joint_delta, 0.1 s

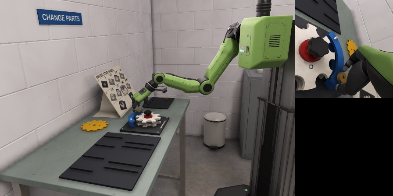R joints 27 4 83 -68 -30, 647 -212 67, 15 -36 -92, 93 38 0, 22, tips 15 21 124, 15 73 125, 6 44 74, -10 40 66. Torso joints 785. Base. Camera 798 1038 512, -16 -95 -29, -98 18 -5

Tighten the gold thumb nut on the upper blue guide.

R512503484490544494t500504500i500496500m500500500r500500500 B500500500
